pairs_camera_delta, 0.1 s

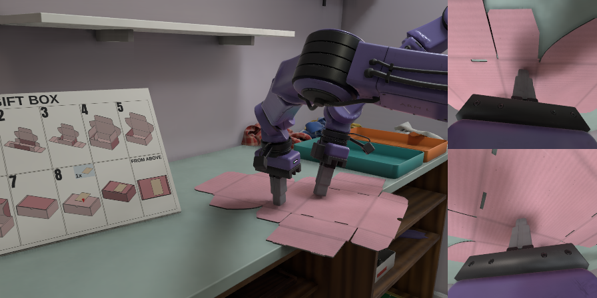R 243 104 1077, -24 97 11, 17 15 -97, 0. L 132 118 1012, 10 92 38, -76 -18 63, 0. Base. Camera 1166, 2 -97 -23

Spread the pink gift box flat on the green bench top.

R: position x=-3 y=+4 z=+7 rotation rx=+0.0 ry=+1.9 rz=+0.5 | L: position x=-5 y=+2 z=+13 rotation rx=+0.4 ry=+2.4 rz=+0.6 | base forward=+0 left=+0 turn_left=+0.0
